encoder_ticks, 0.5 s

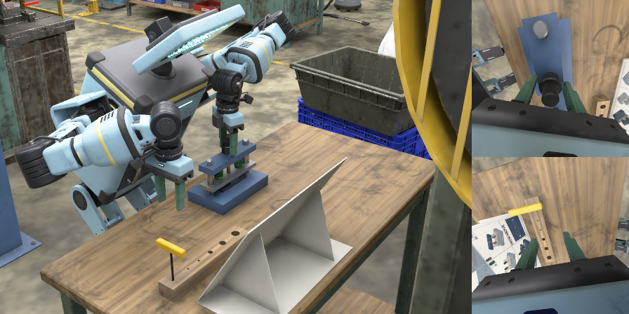R joints 138 64 -87 103 -76 109 -46, 466 -371 217, 0 0 -100, -100 5 0, 50. L joints 156 18 -105 120 120 -72 157, 347 31 161, 0 0 -100, 90 -43 0, 52. Torso joints 382. Base. Camera 1266 -1248 940, -51 73 -46, 82 57 -1
3623,2779,1062,3220,1178,3284,1529,50,3821,2255,848,3418,3415,1234,3834,52,382,0,0,2048

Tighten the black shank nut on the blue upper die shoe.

3623,2778,1062,3220,1178,3284,1528,50,3816,2255,852,3418,3411,1231,3815,30,382,0,0,2048
